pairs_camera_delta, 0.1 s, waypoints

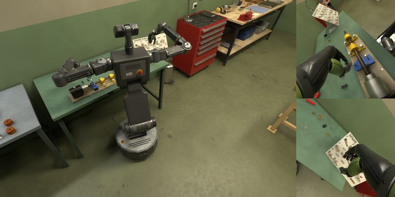R 40 -573 1730, -1 70 71, -74 -48 47, 34, tips 15 22 124, 21 71 125, 4 71 125, -12 72 122, -28 74 109. L -564 -215 1623, -1 70 71, -77 45 -45, 5, tips 15 -32 124, 16 -59 125, 7 -45 63, -10 -43 56, -22 -42 51. Base. Camera 1980, 0 -71 -71

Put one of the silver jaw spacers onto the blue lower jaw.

R: position x=+0 y=+0 z=+0 thumb thumb_x=+0 thumb_y=+0 thumb_z=+0 index index_x=+0 index_y=+0 index_z=+1 middle middle_x=+0 middle_y=+0 middle_z=+0 ring ring_x=+0 ring_y=+0 ring_z=+0 little little_x=+0 little_y=+0 little_z=+0 | L: position x=+7 y=+2 z=-4 rotation rx=-0.5 ry=+0.2 rz=-0.1 grip=-5 thumb thumb_x=+2 thumb_y=-14 thumb_z=-4 index index_x=+2 index_y=+14 index_z=-5 middle middle_x=+0 middle_y=+0 middle_z=+0 ring ring_x=+0 ring_y=+1 ring_z=+0 little little_x=+0 little_y=+0 little_z=+0 | base forward=+0 left=+0 turn_left=+0.0
